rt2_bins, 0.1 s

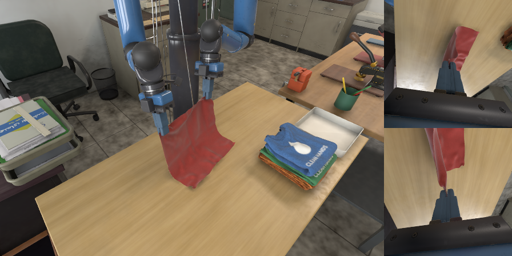R 515 -68 191, 29 15 -95, 57 77 29, 2. L 320 85 189, 32 -4 -95, 59 79 17, 2. Base. Camera 1023 4 650, -75 3 -66, 3 100 0

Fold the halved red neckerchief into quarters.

0 122 121 121 127 132 127 255 122 121 121 129 132 128 251 128 128 128
